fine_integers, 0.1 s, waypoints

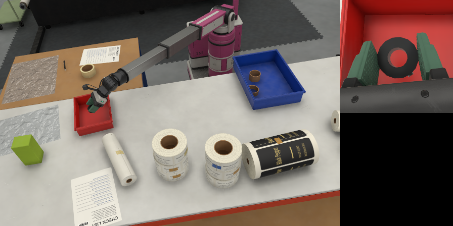R 837 -993 610, 20 -75 -63, -96 -27 1, 51. Camera 2072 -584 1772, -68 2 -73, 13 99 -10
83741,-99301,61049,19560,-14657,9132,5063

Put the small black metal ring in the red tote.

81899,-103960,58446,19740,-14497,9127,4050
